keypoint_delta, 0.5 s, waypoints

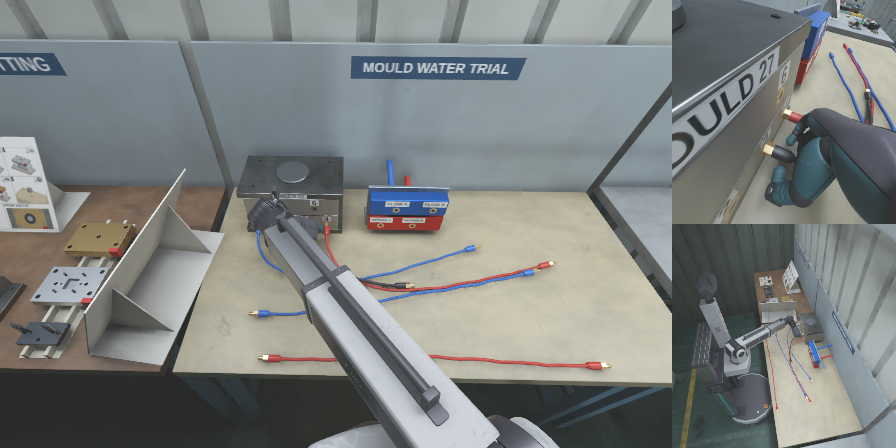R -99 787 662, -17 89 43, 98 18 2, 15, tips 17 23 105, 17 72 105, 7 33 81, -8 30 72, -17 31 63. Base. Camera 822, 0 75 66, 100 0 0

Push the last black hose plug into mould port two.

R517484489493504485484502491t500500499i500500500m499503506r500501505l500501505 B500500500
